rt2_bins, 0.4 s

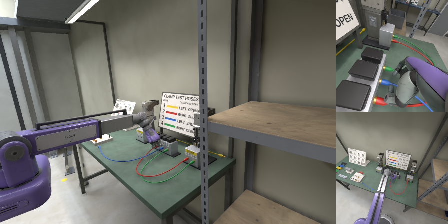R 779 135 74, 38 18 -91, -6 -97 -21, 9, tips 14 27 104, 18 67 104, 7 34 75, -8 29 67, -18 31 60. Base. Camera 223 -861 586, 53 82 -24, 83 -55 -6

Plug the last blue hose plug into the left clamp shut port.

0 99 149 143 107 85 145 225 129 128 128 128 129 129 127 129 133 128 129 130 128 129 130 128 128 128
